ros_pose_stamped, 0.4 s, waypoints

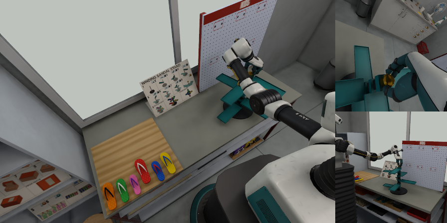R 593 -365 336, 0 0 -100, -26 -97 0, 26, tips 14 26 124, 24 67 126, 6 67 125, -10 43 56, -22 42 51. Base. Camera 9 286 1025, 60 -11 -79, -33 -93 -12
pose: {position: {x: 0.5933, y: -0.3652, z: 0.3364}, orientation: {x: -0.991, y: 0.132, z: 0.002, w: 0.000}}
gripper: {position: 0.0259}
thumb: {thumb_x: 0.0145, thumb_y: 0.0260, thumb_z: 0.1241}
index: {index_x: 0.0239, index_y: 0.0670, index_z: 0.1257}
middle: {middle_x: 0.0062, middle_y: 0.0668, middle_z: 0.1247}
ring: {ring_x: -0.0100, ring_y: 0.0429, ring_z: 0.0557}
little: {little_x: -0.0219, little_y: 0.0419, little_z: 0.0512}
base: {forward: 0.0000, left: 0.0000, turn_left: 0.000}

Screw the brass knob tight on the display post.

pose: {position: {x: 0.5947, y: -0.3639, z: 0.3363}, orientation: {x: -0.995, y: 0.101, z: 0.003, w: 0.000}}
gripper: {position: 0.0268}
thumb: {thumb_x: 0.0145, thumb_y: 0.0242, thumb_z: 0.1240}
index: {index_x: 0.0247, index_y: 0.0690, index_z: 0.1258}
middle: {middle_x: 0.0062, middle_y: 0.0687, middle_z: 0.1248}
ring: {ring_x: -0.0101, ring_y: 0.0431, ring_z: 0.0553}
little: {little_x: -0.0215, little_y: 0.0419, little_z: 0.0513}
